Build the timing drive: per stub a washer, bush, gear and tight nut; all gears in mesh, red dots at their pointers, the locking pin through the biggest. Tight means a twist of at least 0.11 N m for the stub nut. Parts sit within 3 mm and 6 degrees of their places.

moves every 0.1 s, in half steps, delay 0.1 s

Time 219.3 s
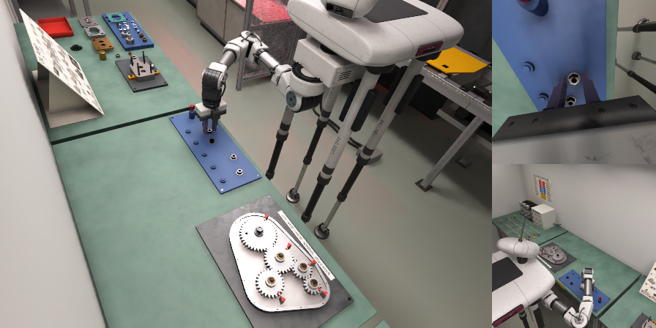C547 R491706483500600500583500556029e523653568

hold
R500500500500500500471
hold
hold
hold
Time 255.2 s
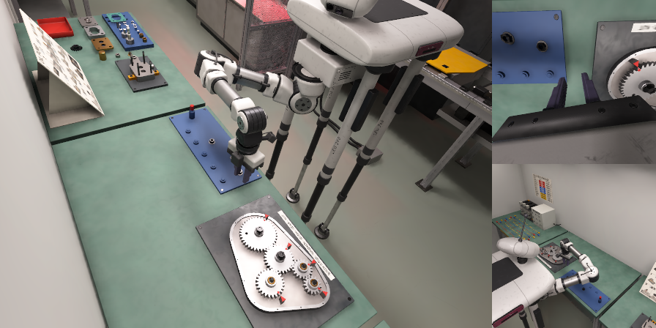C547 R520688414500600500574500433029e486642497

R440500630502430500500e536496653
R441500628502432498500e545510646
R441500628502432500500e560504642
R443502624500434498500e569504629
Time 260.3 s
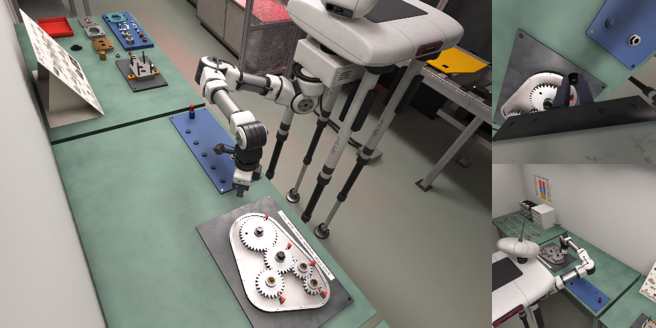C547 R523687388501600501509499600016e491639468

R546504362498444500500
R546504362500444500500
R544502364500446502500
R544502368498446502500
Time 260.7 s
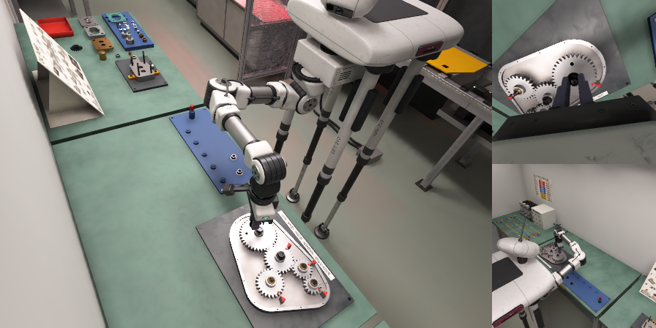C547 R533687361501600501471499596016e504641441

R541502374498450500500
R535506393498456500500
R526510414498466502500
R514514445498478502500
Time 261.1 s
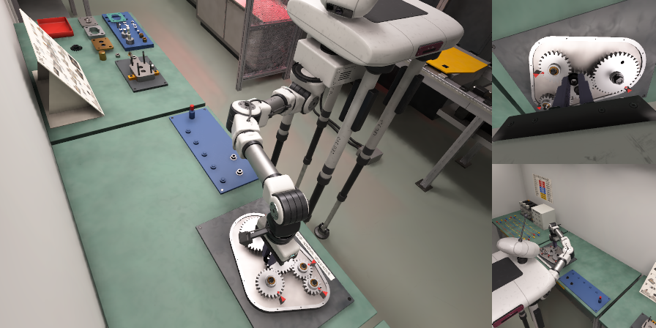C547 R541687340502600501444500583016e519643426

R506514468500488502500
R499512488500494502500
R498508496
hold
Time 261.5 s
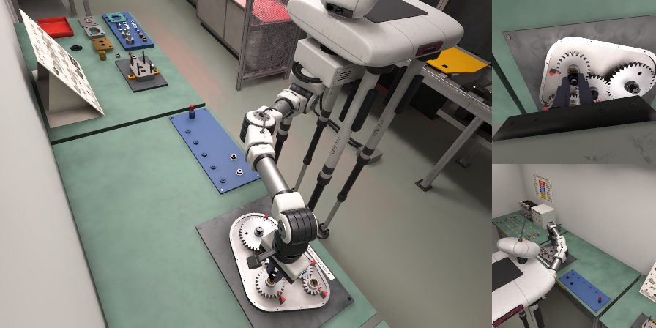C547 R543689332500600500435500576016e527644419

hold
hold
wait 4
R500502500
R498506498498500498500
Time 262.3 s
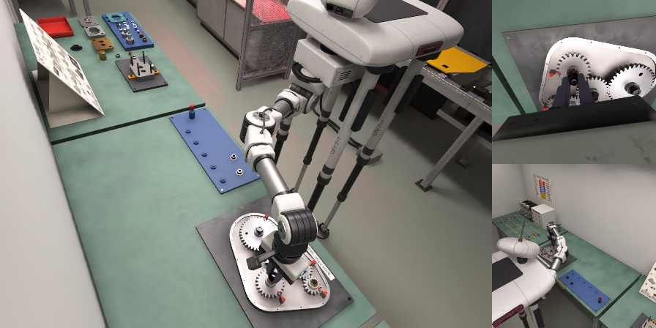C547 R543690332500600500435500576016e527645419

R498508498
R498508498
R500508500
R500508500
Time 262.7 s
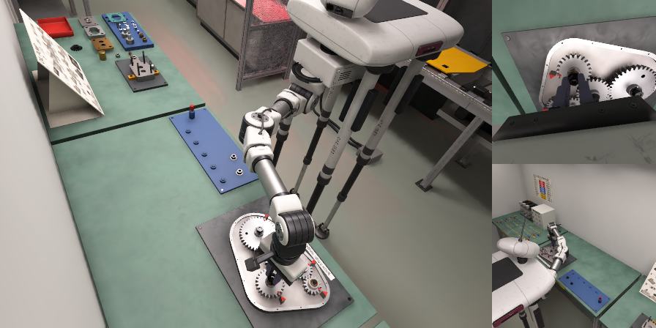C547 R543691331501600499435501576016e526645420

R500510500
R500510500
hold
hold
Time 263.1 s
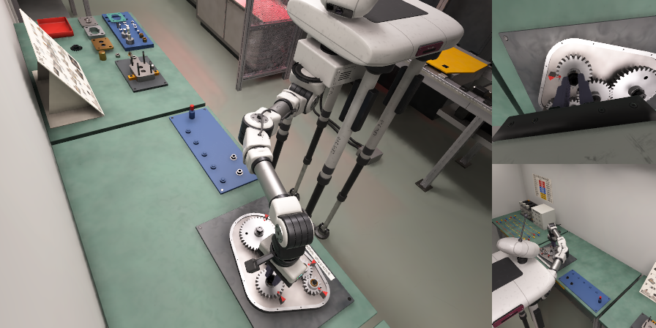C547 R543693331501600499435501576016e526646420

R500504500500550500500
R500502500500600500500
R500502500500628500500
R500502500500630500500
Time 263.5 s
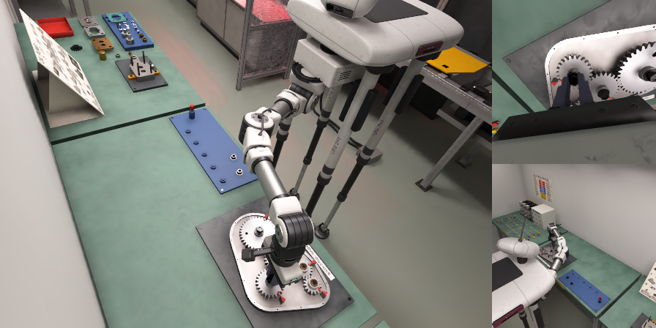C547 R543693331501600500473501596016e526646420

R500502500500630500500
R500502500500630500500
R500502500500628500500
R500500500500628500500
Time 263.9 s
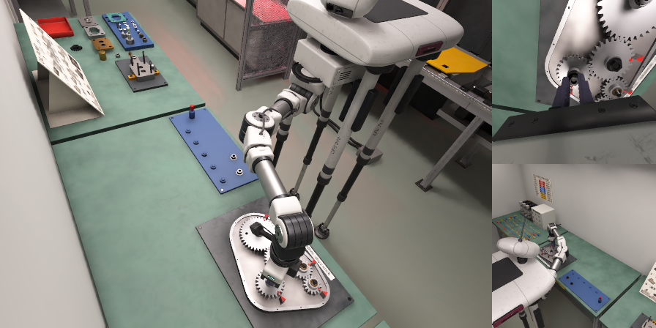C547 R543693331501600500558499581016e526645420

R500500500500630500500
R500500500500630500500
R500500500500630500500
R500500500500630500500
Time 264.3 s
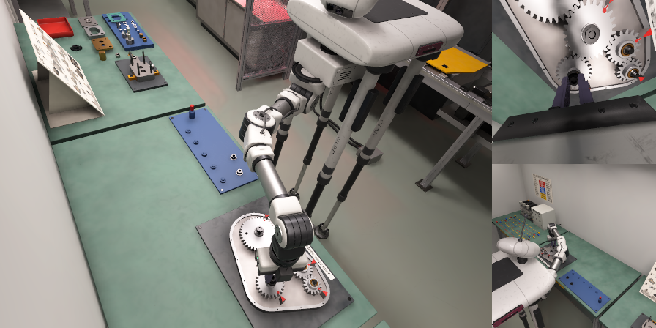C547 R543693331502600500600498495016e527644420

R500500500500630500500
R500500500500628500500
R500500500500628500500
R500500500500630500500
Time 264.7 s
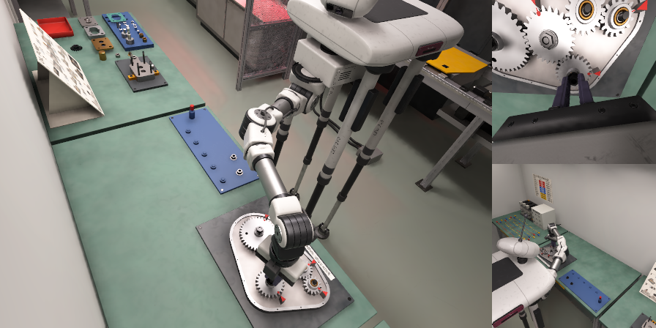C547 R543693331502600500559499419016e527642420

R500500500500630500500
R500500500502630500500
R500500500502630500500
R500500500500630500500
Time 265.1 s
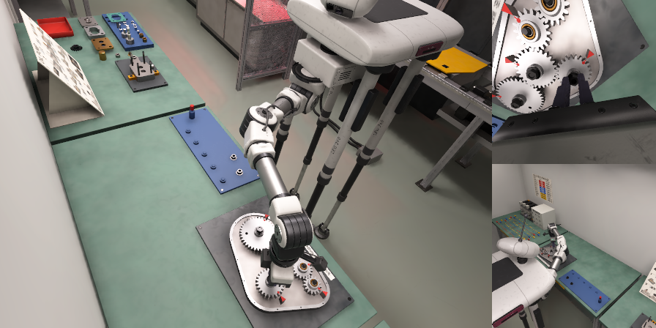C547 R543693331502600500473500404016e527641420

R500500500500630500500
R500500500500622500510
R500498500500580500508
R500498500500534500500
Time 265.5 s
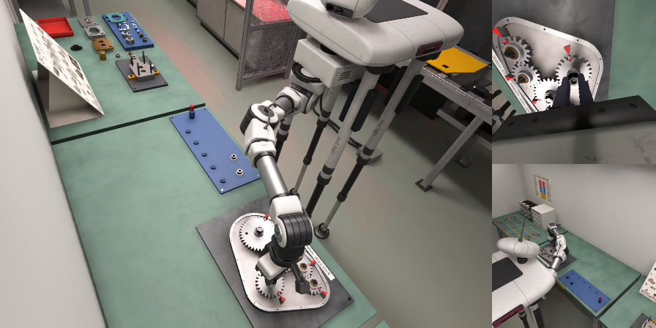C547 R543693331502600500413501450016e527639420

hold
hold
hold
hold
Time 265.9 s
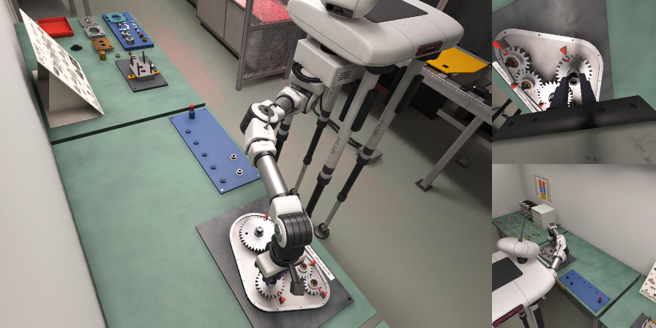C547 R543693331502600500412501453024e527639421

hold
R500502500500492500500
R500500500500452500500
R500498500500406500500
R500498500500380500500
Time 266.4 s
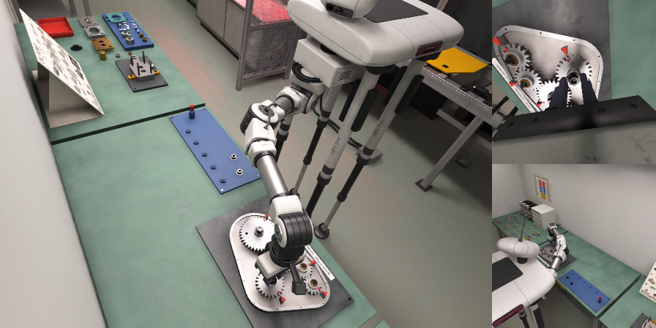C547 R543693331502600500424501436024e527640420

R500500500500374500500
R500502500500374500500
R500502500500374500500
R500500500500374500500
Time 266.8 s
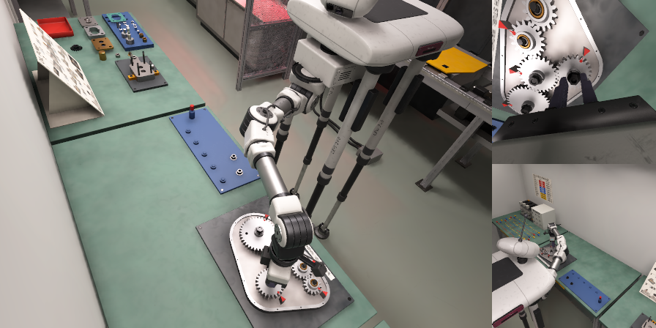C547 R543693331502600500499500400024e527641420

R500500500500374500500
R500500500500374500500
R500500500500374500500
R500500500500374500500
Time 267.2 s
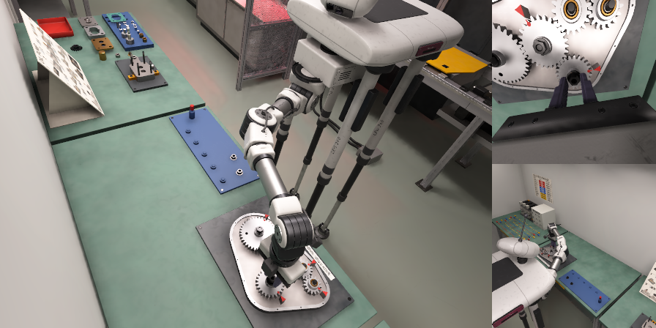C547 R543693331502600500569499427024e527642420

R500502500500372500500
R500502500500372500500
R500500500498374500500
R500498500500374500500
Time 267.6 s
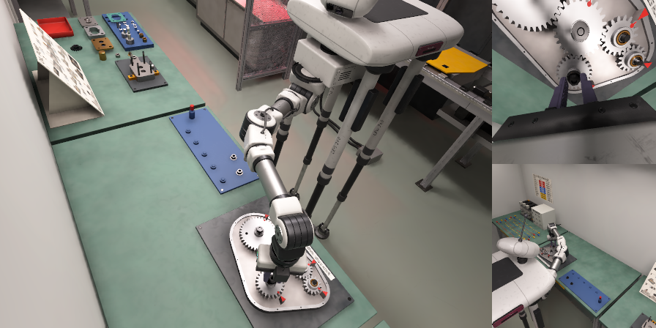C547 R543693331501600500598499517024e526644420

R500500500500374500500
R500500500500374500500
R500502500500374498500
R500500500500374498500
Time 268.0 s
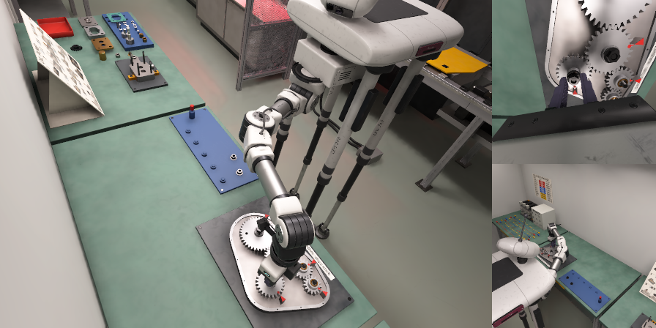C547 R543693331501600500559500580024e526645420

R502500500500374500500
R500500500500374500500
R500500500500374500500
R500500500500374500500
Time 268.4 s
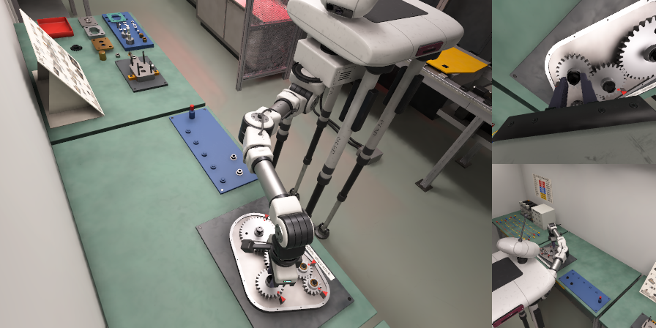C547 R543693331502600500477501597024e526646420

R500500500500382500476
R500500500500422500500
R500500500500466500500
R500500500
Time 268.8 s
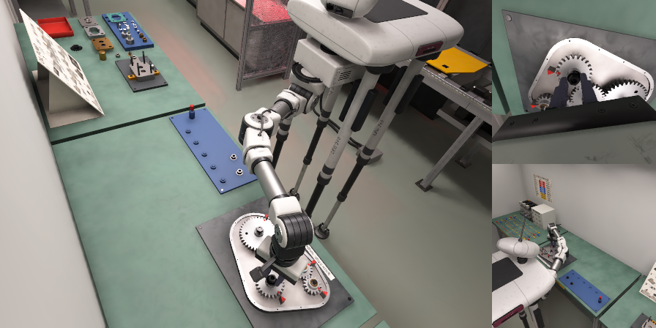C547 R543693331502600500416502555024e526646419

hold
hold
hold
hold
R500500500500550500500
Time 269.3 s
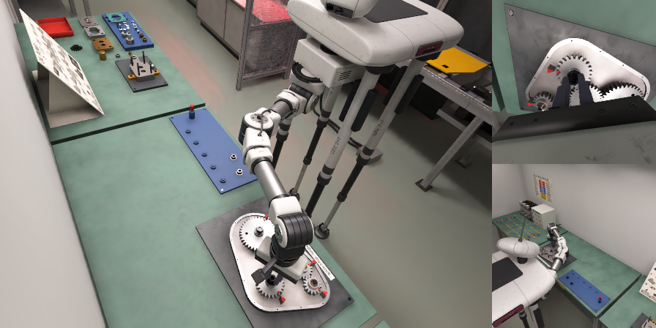C547 R543693331502600500415502552016e526646419

R500500500500598500500
R500500500500624500500
R500500500500626500500
R500500500500626500500
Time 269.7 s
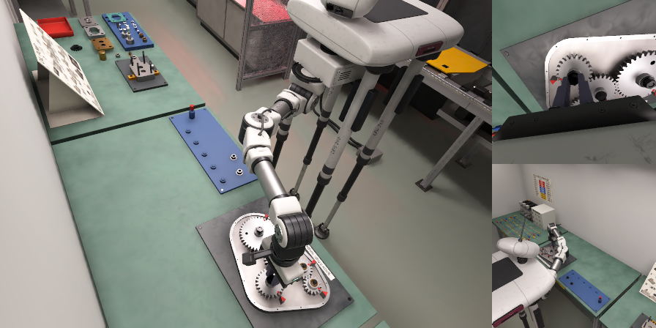C547 R543693331502600500473501596016e526646420

R500500500500626500500
R500500500500626500500
R500500500500628500500
R500500500500626500500
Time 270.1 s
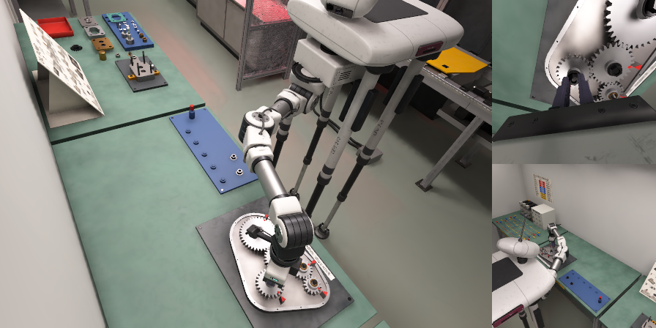C547 R543693331502600500556499583016e526645420

R500500500500626500500
R500500500500626500500
R500500500500628500500
R500500500500626500500
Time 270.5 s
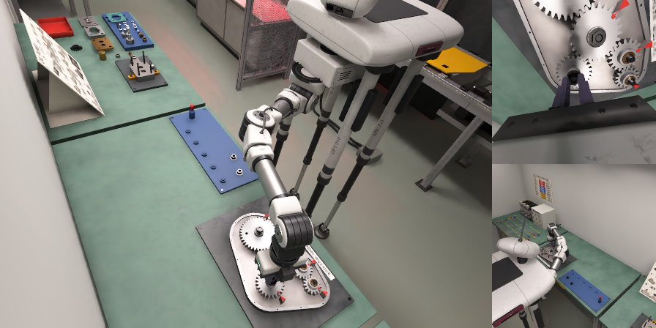C547 R543693331502600500598499521016e526644420

R500500500500626500500
R500500500500626500500
R500500500500626500500
R500500500500626500500
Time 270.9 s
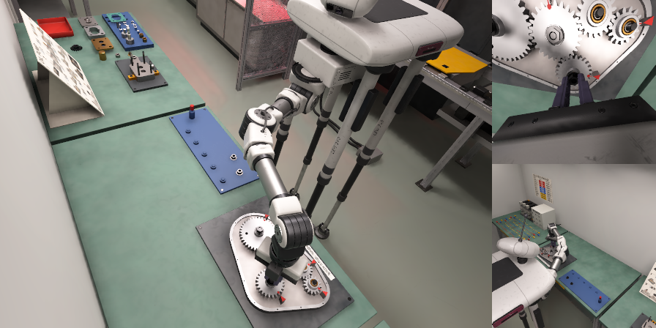C547 R543693331501600500572499430016e527642420

R500500500500628500500
R500500500500628500500
R500500500500626500500
R500498500500626500500
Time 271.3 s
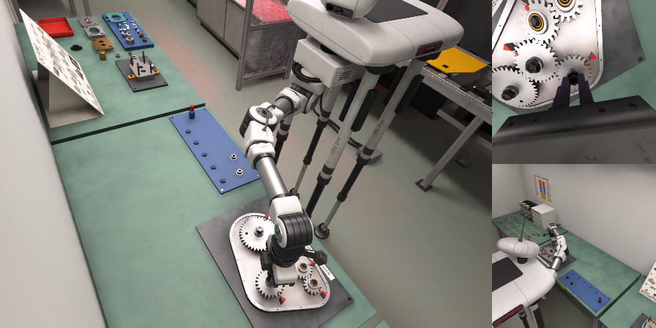C547 R543693331501600500503500400016e527641420

R500498500500626500500
R500498500500626500500
R500498500500618500510
R500498500500578500508
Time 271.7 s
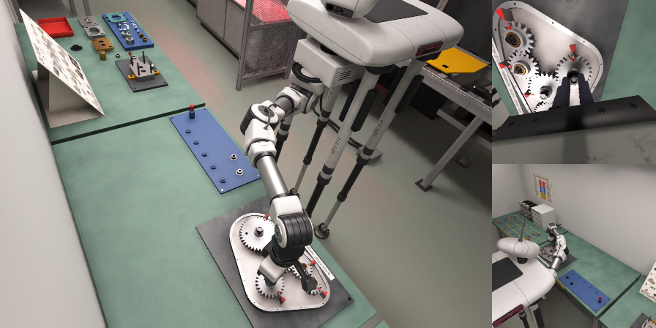C547 R543693331501600500420501441016e527639420

R500498500500534500500
R500500500
R500502500500492500500
R500502500500450500500
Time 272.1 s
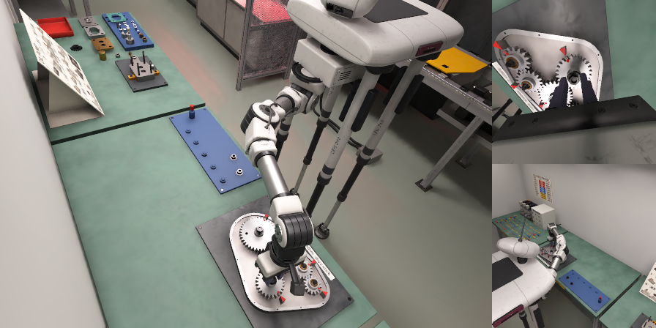C547 R543693331502600500412501453024e528639420

R500500500500406500500
R500500500500380500500
R500500500500374500500
R500502500500374500500
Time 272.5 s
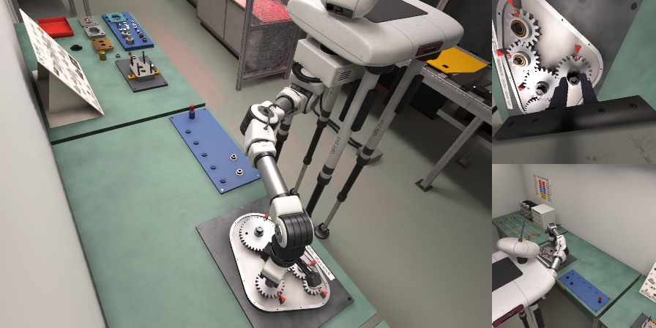C547 R543693331502600500457501410024e527640420

R500500500500374500500
R500500500500374500500
R500500500500374500500
R500500500500374500500
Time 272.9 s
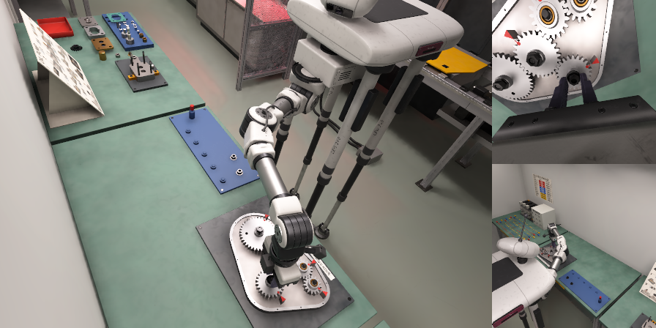C547 R543693331502600500551499414024e527642420

R500500500500374500500
R500500500500374500500
R500502500500374500500
R500502500500374500500
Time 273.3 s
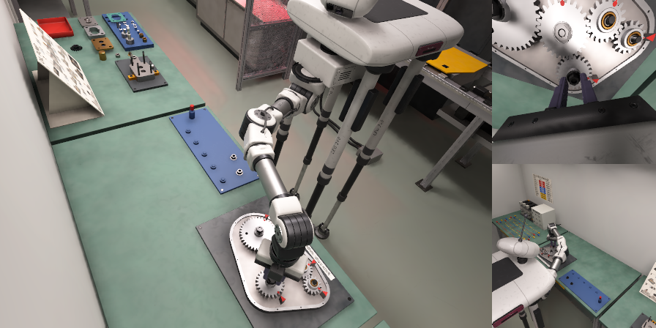C547 R543693331501600500599499483024e527643420

R500500500500374500500
R500498500500374500500
R500500500500374500500
R500500500500374500500
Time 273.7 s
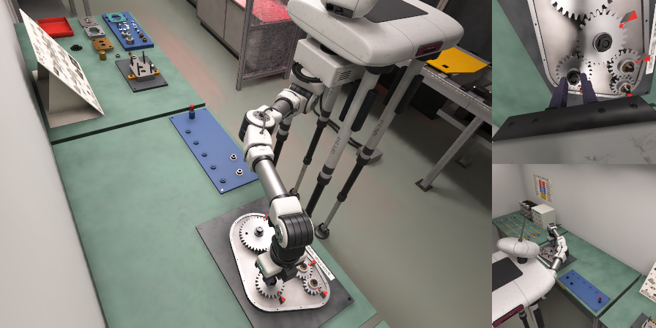C547 R543693331501600500583499556024e526644420

R500500500500372500500
R500500500500372500500
R500502500500374500500
R500502500500374500500
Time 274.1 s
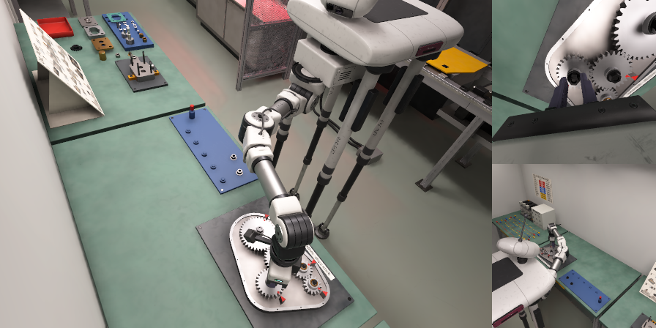C547 R543693331501600499510500600024e526645420

R500500500500374500500
R500498500500374500500
R500500500500382500476
R500500500502422500500
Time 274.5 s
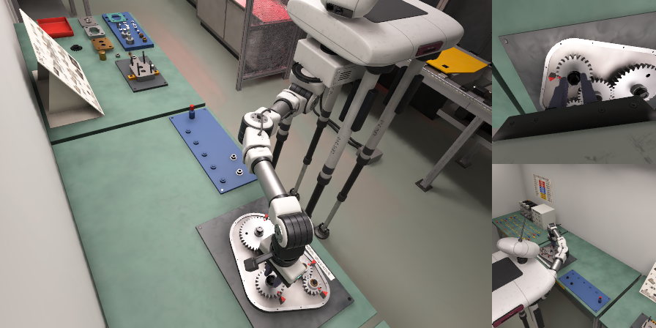C547 R543693331502600499424502565024e526646420

hold
R502500500500494500500
hold
R500500500
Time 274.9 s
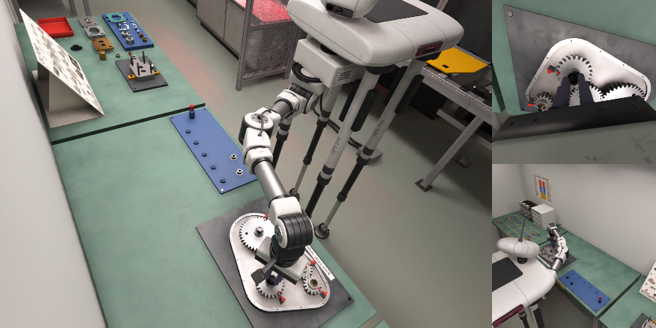C547 R543693331502600499415502553016e526646420

hold
hold
R500500500500548500500
R500500500500598500500
R500500500500624500500
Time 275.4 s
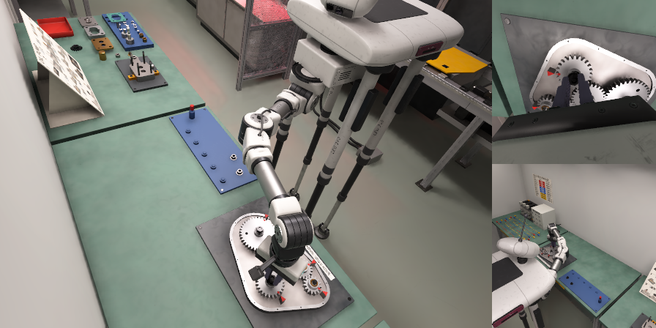C547 R543693331501600500427501569016e526646420

R500500500500626500500
R500500500500626500500
R500500500500626500500
R500500500500626500500
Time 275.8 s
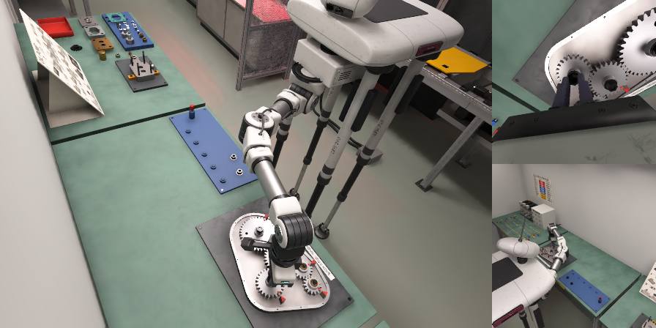C547 R543693331501600500516500599016e526645420

R500500500500626500500
R500500500500626500500
R500500500500626500500
R500500500500626500500
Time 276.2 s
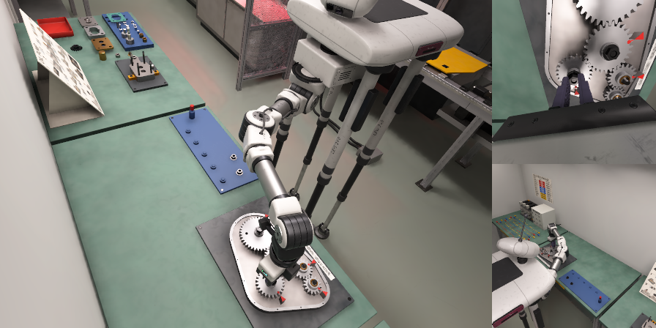C547 R543693331502600500580499560016e526644420

R500500500500626500500
R500500500500626500500
R500500500500626500500
R500500500500628500500
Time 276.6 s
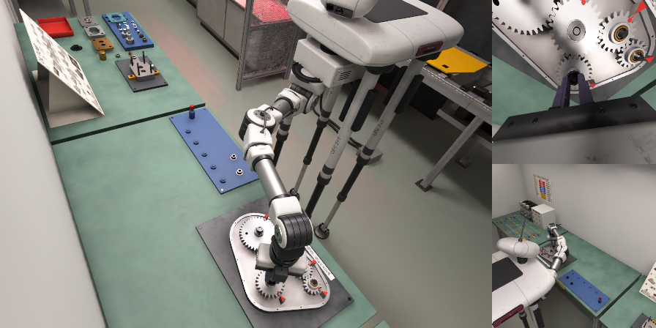C547 R543693331502600500594498467016e526643420

R500500500500628500500
R500500500500626500500
R500500500500626500500
R500500500502626500500
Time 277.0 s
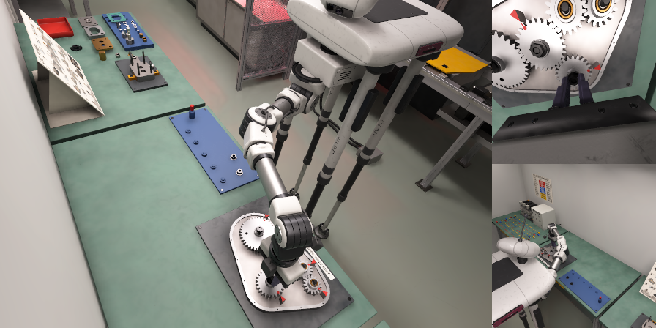C547 R543693331502600500535499406016e527642420

R500500500500626500500
R500500500500626500500
R500500500500626500500
R500498500500626500500
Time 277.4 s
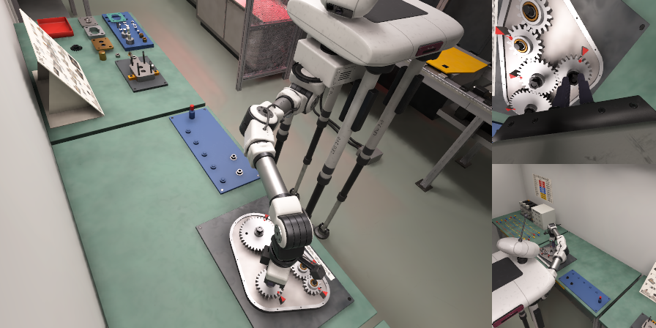C547 R543693331502600500451501413016e527640420

R500498500500618500510e500500500
R500498500500578500508
R500498500500534500500
hold
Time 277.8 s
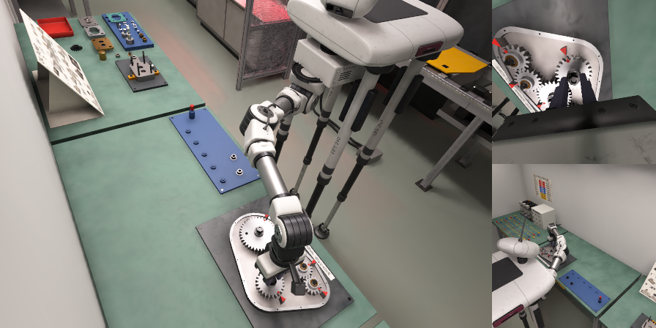C547 R543693331501600500412501453026e527640420

R500502500500492500500
R500502500500450500500
R500500500500406500500
R500500500500380500500
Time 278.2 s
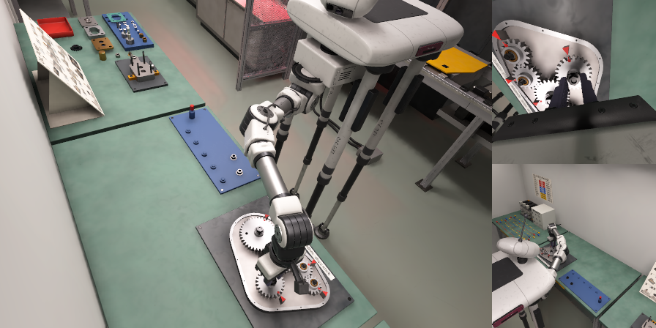C547 R543693331501600500431501428024e527640420

R500500500500374500500
R500502500500374500500
R500500500500374500500
R500500500500374500500
